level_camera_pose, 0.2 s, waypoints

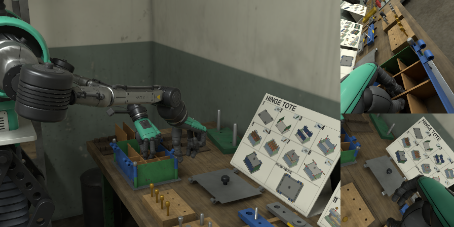R 41 462 1059, 0 100 0, 65 0 76, 31, tips 15 24 124, 24 70 125, 6 70 125, -10 40 66, -22 39 60. L -88 603 1364, 5 100 -1, -53 3 85, 0, tips 14 -36 124, 23 -50 126, 6 -53 125, -10 -43 56, -22 -42 51. Base. Camera 664, 0 31 95, 100 0 0
R510615515500600500565500576031t500500500i500500500m500500500r500500500l500500500 L478651591505600499447503585000t500500500i500500500m500500500r500500500l500500500 B500500500

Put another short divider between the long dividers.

L478651591505600500447503585003t500501499i500497501m500498499l501501501
